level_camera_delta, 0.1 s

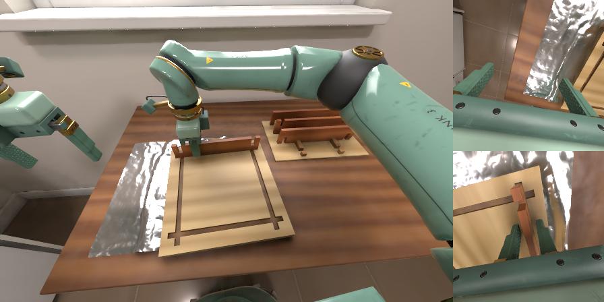R -87 325 285, 1 100 0, -14 0 99, 27. L -318 230 177, 0 100 0, 99 0 14, 110. Base. Head -10 50. Camera 377, 0 77 64, 100 0 0

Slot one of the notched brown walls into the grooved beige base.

R500500500500500500511 B500500500 E501500
